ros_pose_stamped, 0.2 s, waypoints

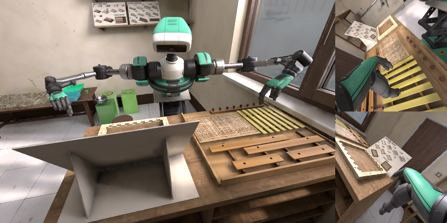R 413 -556 112, 38 30 -88, 69 54 48, 72, tips 15 -12 123, 15 105 124, 6 44 74, -10 40 66, -21 39 60. L 455 458 126, 0 0 -100, -20 98 0, 66, tips 15 -6 124, 23 -86 126, 6 -88 125, -10 -40 66, -21 -39 60. Base. Camera 1113 -102 476, -87 5 -49, 8 100 -4
right_pose: {position: {x: 0.4127, y: -0.5563, z: 0.1118}, orientation: {x: 0.424, y: 0.870, z: 0.224, w: 0.110}}
right_gripper: {position: 0.0718}
right_thumb: {thumb_x: 0.0152, thumb_y: -0.0123, thumb_z: 0.1230}
right_index: {index_x: 0.0150, index_y: 0.1055, index_z: 0.1236}
right_middle: {middle_x: 0.0062, middle_y: 0.0436, middle_z: 0.0745}
right_ring: {ring_x: -0.0100, ring_y: 0.0402, ring_z: 0.0662}
right_little: {little_x: -0.0212, little_y: 0.0391, little_z: 0.0596}
left_pose: {position: {x: 0.4547, y: 0.4584, z: 0.1265}, orientation: {x: -0.100, y: 0.995, z: -0.002, w: 0.000}}
left_gripper: {position: 0.0663}
left_thumb: {thumb_x: 0.0152, thumb_y: -0.0057, thumb_z: 0.1243}
left_index: {index_x: 0.0234, index_y: -0.0857, index_z: 0.1257}
left_middle: {middle_x: 0.0059, middle_y: -0.0883, middle_z: 0.1253}
left_ring: {ring_x: -0.0101, ring_y: -0.0400, ring_z: 0.0658}
left_little: {little_x: -0.0215, little_y: -0.0392, little_z: 0.0598}
base: {forward: 0.0000, left: 0.0000, turn_left: 0.000}

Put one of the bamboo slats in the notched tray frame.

right_pose: {position: {x: 0.4129, y: -0.5561, z: 0.1118}, orientation: {x: 0.423, y: 0.871, z: 0.225, w: 0.112}}
right_gripper: {position: 0.0716}
right_thumb: {thumb_x: 0.0149, thumb_y: -0.0119, thumb_z: 0.1231}
right_index: {index_x: 0.0148, index_y: 0.1057, index_z: 0.1241}
right_middle: {middle_x: 0.0062, middle_y: 0.0436, middle_z: 0.0743}
right_ring: {ring_x: -0.0101, ring_y: 0.0403, ring_z: 0.0660}
right_little: {little_x: -0.0206, little_y: 0.0393, little_z: 0.0601}
left_pose: {position: {x: 0.4633, y: 0.5010, z: 0.0952}, orientation: {x: -0.095, y: 0.995, z: 0.001, w: 0.001}}
left_gripper: {position: 0.0449}
left_thumb: {thumb_x: 0.0152, thumb_y: -0.0187, thumb_z: 0.1243}
left_index: {index_x: 0.0234, index_y: -0.0747, index_z: 0.1257}
left_middle: {middle_x: 0.0059, middle_y: -0.0763, middle_z: 0.1253}
left_ring: {ring_x: -0.0102, ring_y: -0.0400, ring_z: 0.0658}
left_little: {little_x: -0.0209, little_y: -0.0394, little_z: 0.0597}
base: {forward: 0.0004, left: 0.0002, turn_left: 0.000}
